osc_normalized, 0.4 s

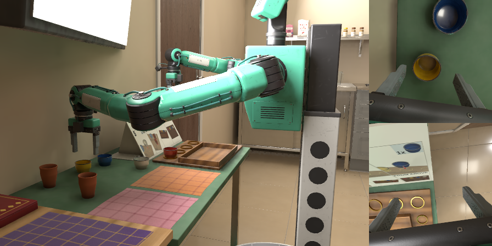R 563 -319 233, 0 0 -100, 0 -100 0, 110. L 719 278 84, 0 -1 -100, -100 10 0, 84. Base. Camera -3 1444 423, 27 -95 -17, -96 -28 1

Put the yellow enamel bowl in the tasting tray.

[0.000, 0.000, 0.000, 0.000, 0.000, 0.000, -1.00, 0.028, 0.038, -0.159, 0.000, 0.000, 0.000, -0.52, 0.000, 0.000, 0.000]
